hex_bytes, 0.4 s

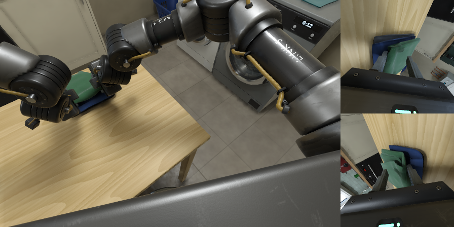R -263 468 427, -55 71 44, 45 70 -56, 52. L -353 468 354, -32 71 63, -45 -70 56, 52. Base. Head -12 58. Camera 531, 0 85 53, 100 0 0

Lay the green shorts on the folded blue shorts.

7E088A76D74E7FF82486A7E877D7708957F97E386D800800800800800
